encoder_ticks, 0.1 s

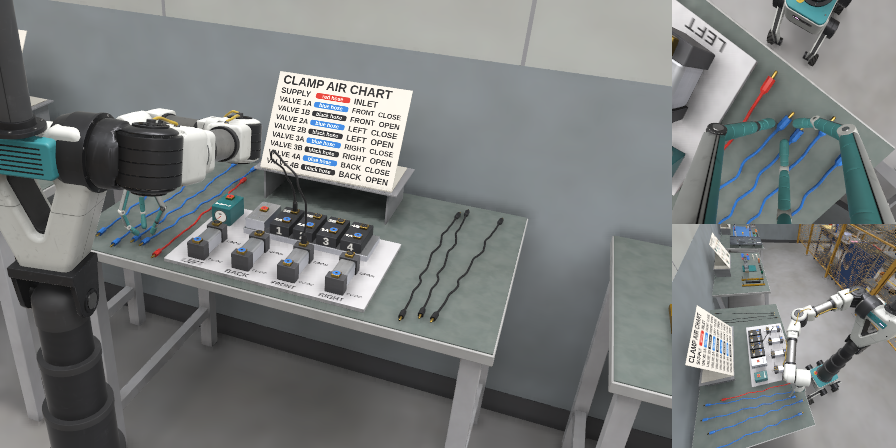R joints 75 10 -92 69 -103 81 155, 536 84 886, 0 0 -100, 7 100 0, 31, tips 0 -22 200, 19 11 200, -19 11 199. Torso joints 455. Base. Camera -934 -678 1803, 86 14 -48, 18 -98 5
2902,2159,1006,2837,877,2970,3807,31,0,-22,200,19,11,200,-19,11,199,455,0,0,2048

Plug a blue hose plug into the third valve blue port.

2899,2157,1005,2834,876,2968,3807,31,0,-22,200,19,11,200,-18,11,199,455,0,0,2048
